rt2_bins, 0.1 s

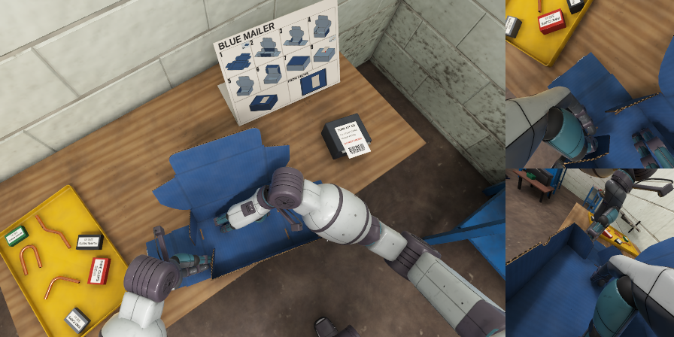R 637 -10 21, 8 0 -100, 28 96 2, 119, tips 22 -11 151, 30 130 153, 6 130 155. L 597 155 57, -22 -70 -68, -21 -65 73, 4, tips 22 -46 153, 30 -70 154, 6 -70 154. Base. Camera 483 57 978, 28 -18 -94, -56 -83 0

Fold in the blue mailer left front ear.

0 128 128 128 128 128 128 2 128 128 128 128 128 128 128 128 128 127 123 127 134 126 124 243 128 128 128 128 128 128 128 128 128 128 128 128
